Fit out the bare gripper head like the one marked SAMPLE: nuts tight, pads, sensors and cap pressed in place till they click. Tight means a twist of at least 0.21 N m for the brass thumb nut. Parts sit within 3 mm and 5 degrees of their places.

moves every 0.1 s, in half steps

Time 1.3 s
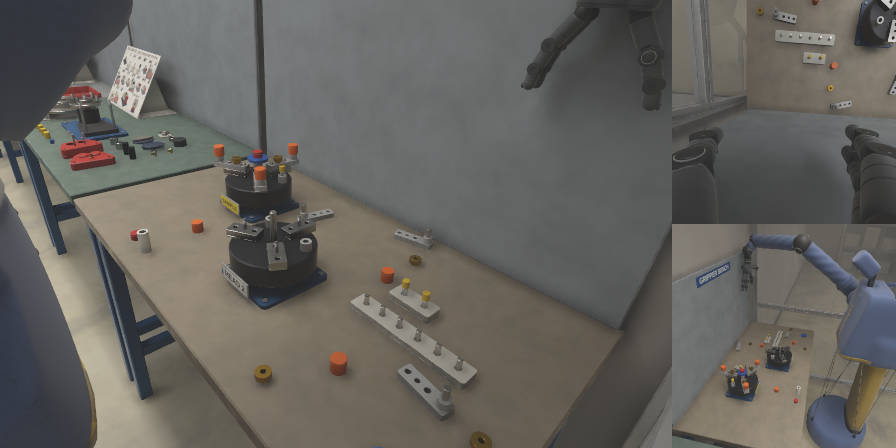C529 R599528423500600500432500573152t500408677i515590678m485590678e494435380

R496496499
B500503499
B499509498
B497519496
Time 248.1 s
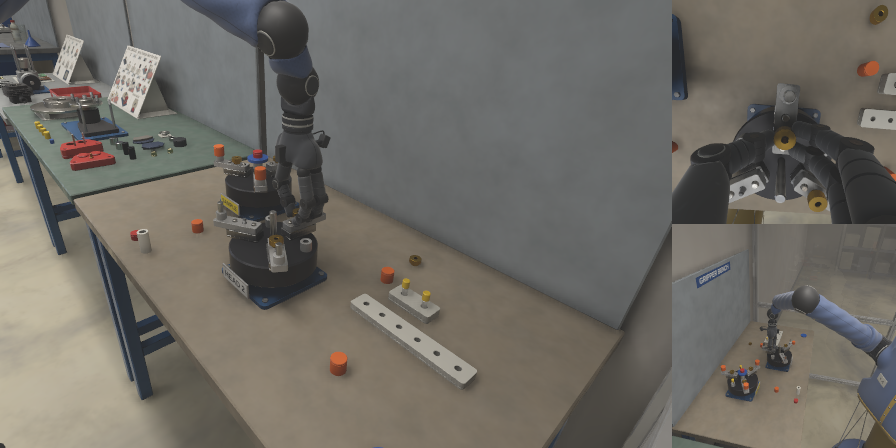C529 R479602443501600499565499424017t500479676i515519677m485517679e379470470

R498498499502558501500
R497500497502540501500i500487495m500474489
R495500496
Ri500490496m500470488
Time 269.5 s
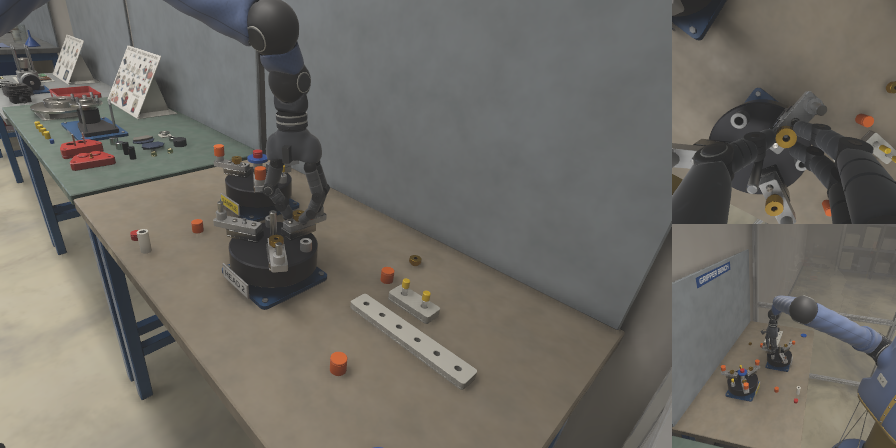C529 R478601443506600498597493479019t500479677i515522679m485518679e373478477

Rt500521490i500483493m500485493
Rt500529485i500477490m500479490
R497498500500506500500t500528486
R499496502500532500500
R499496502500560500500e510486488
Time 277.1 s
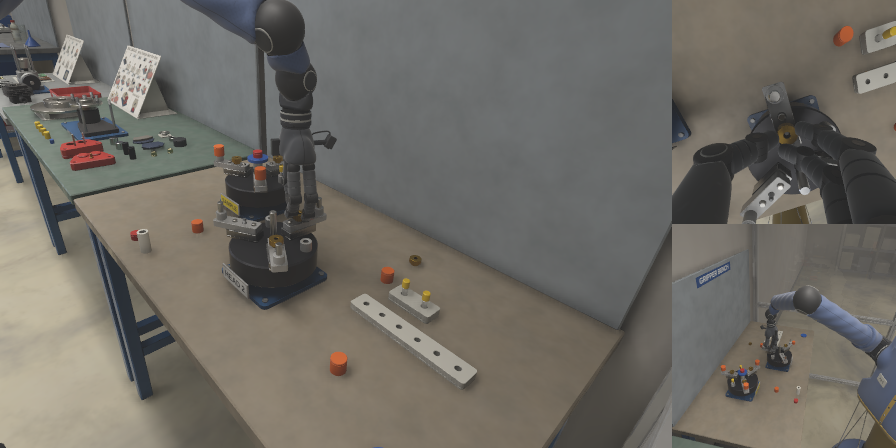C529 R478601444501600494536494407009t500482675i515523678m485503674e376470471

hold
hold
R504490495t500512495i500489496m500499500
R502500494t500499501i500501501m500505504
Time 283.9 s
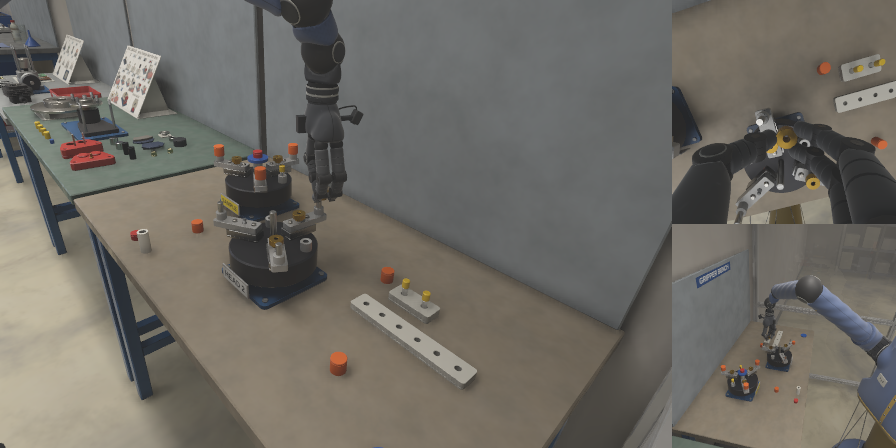C529 R488587442502600500539499408017t500480676i515521678m485517677e384462462

R389484485496500502500e417488524
R389492485e415492523
R389500485e418498523
R392512485e424506522
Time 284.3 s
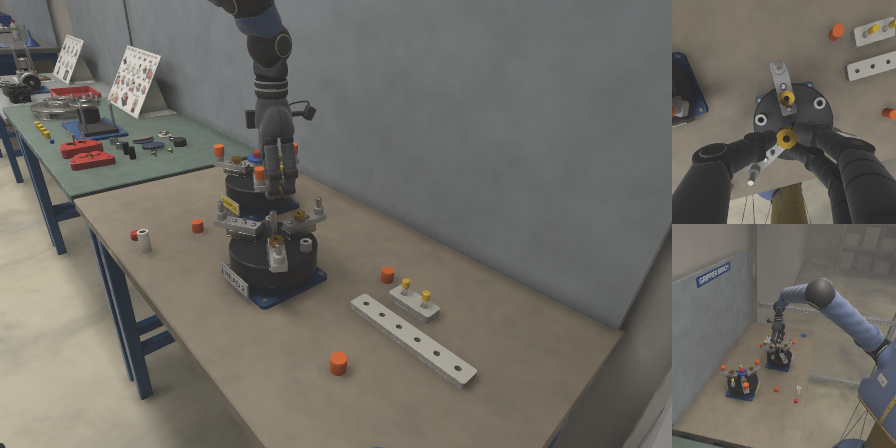C529 R465586439503600499539498408017t500480676i515521678m485517677e364459466

R404528487e440516525
R422542490499500502500e460524526
R453544494e486526522
R477536496e504522517
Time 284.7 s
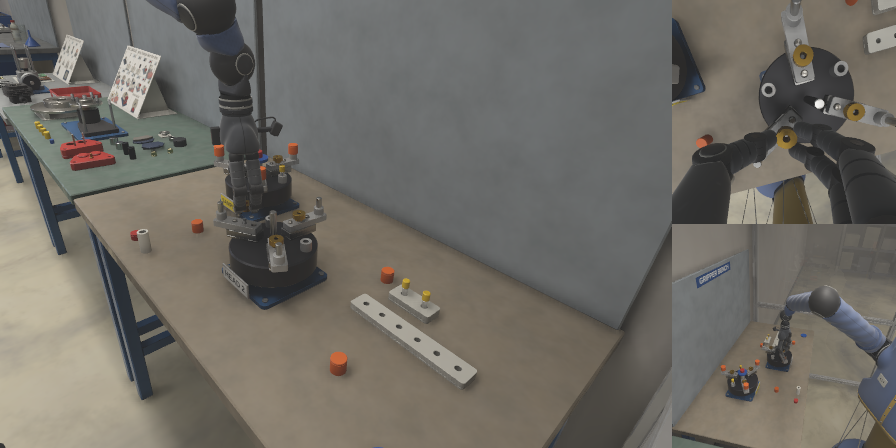C529 R451595437502600498539497408017t500480676i515521678m485517677e353463471

R491520498
hold
hold
hold
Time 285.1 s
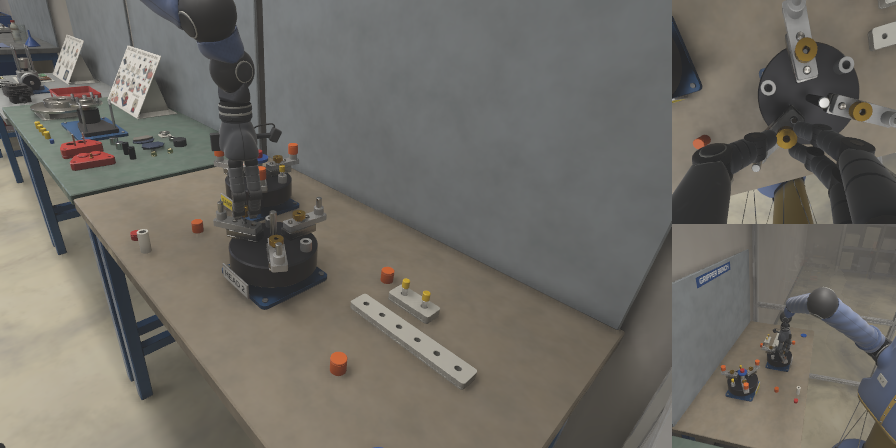C529 R451597437502600498539497408017t500480676i515521678m485517677e354464472

R494502500
R493510502500502500500
R494514500
R497512500500506500500
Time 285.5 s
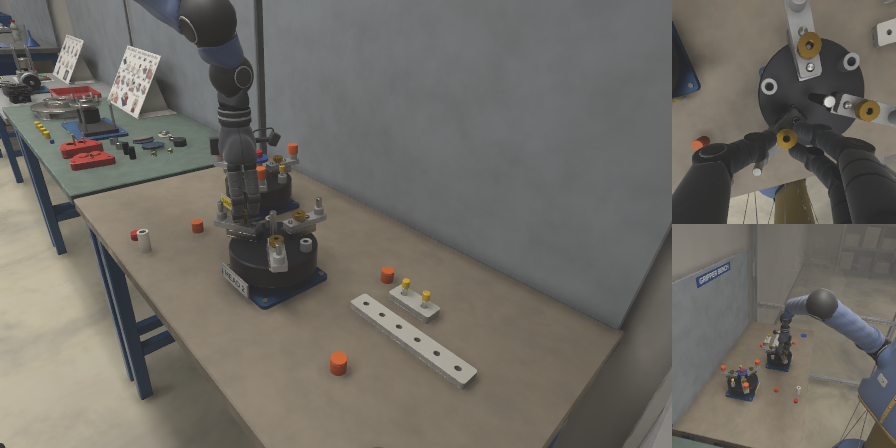C529 R450599438502600498538497407017t500480676i515521678m485517677e354466473

R498506499501538498500
R500500500501574498500e513490490
R501496498500592500500
R501498498500594500500
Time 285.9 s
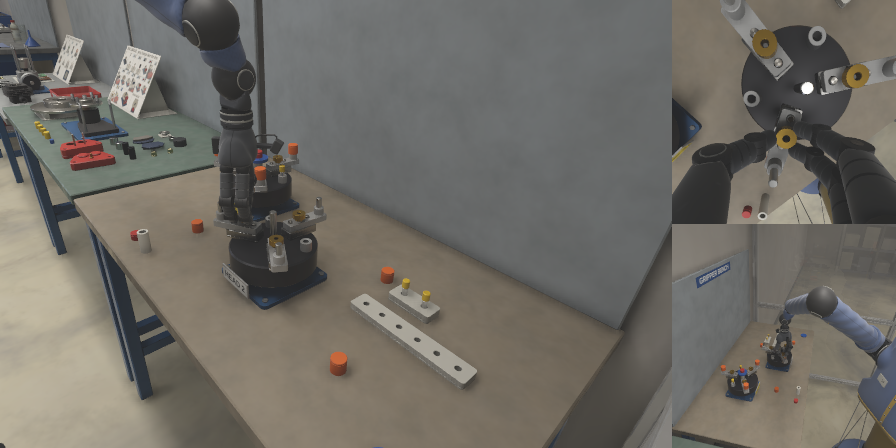C529 R451600438501600498494498400017t500480676i515521678m485517677e356464472

R500498497500594500500e517484486
R500496497500588500500
R500496497500556500500
R498496496500522500500
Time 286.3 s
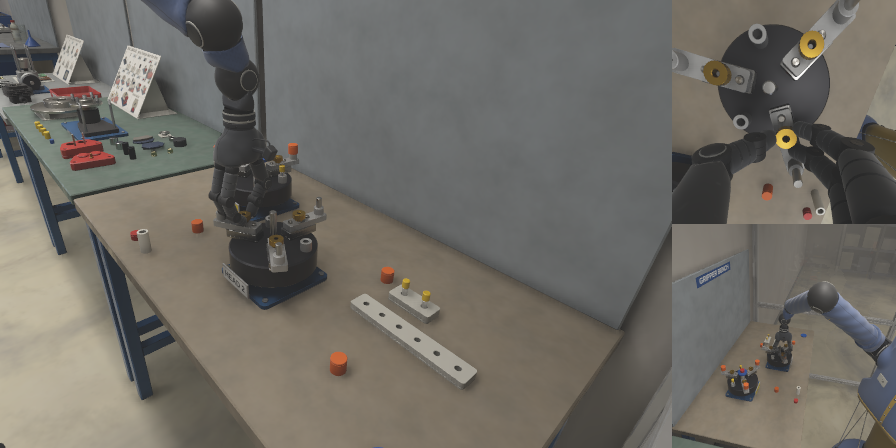C529 R451600438500600498439498421017t500480676i515521678m485516677e358461469

hold
hold
R493494489501498498500t500508497i500494498m500495498
R490492481504498498500t500503499i500498499m500498499
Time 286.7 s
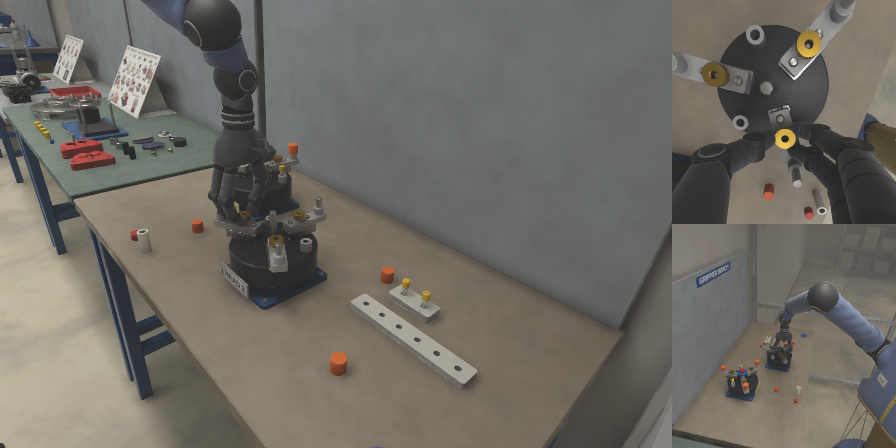C529 R451600437500600499439499421017t500477677i515519677m485515677e358460468

R495492462503490500500t500500499i500502500m500501500
R504494446500480500500t500501499i500505501m500504501e533498491
R507498445500476500500t500505498i500506501m500506501
R502498454500476500500t500507498i500505501m500506501
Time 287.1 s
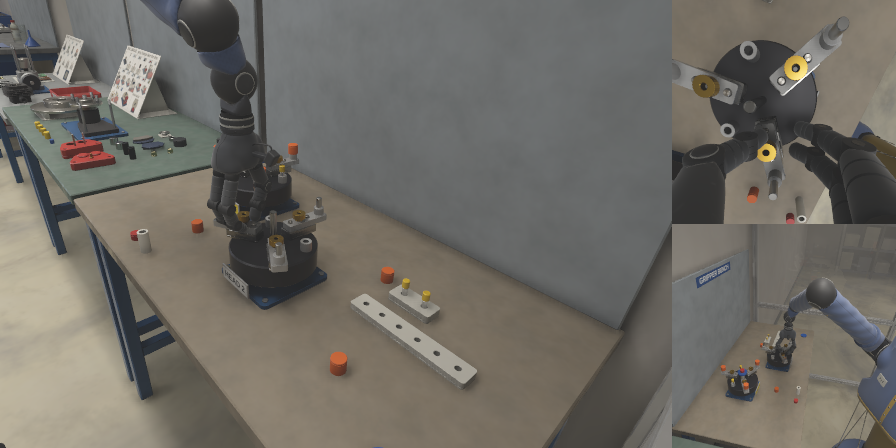C529 R453600428500600501449501414029t500469678i515523677m485519677e362458466

R487498466497474500500t500508497i500502500m500504500
R478496476498474499500t500502499i500501500m500504500
R476496498500474500500i500501500m500504500
R475498518500476500500t500499500
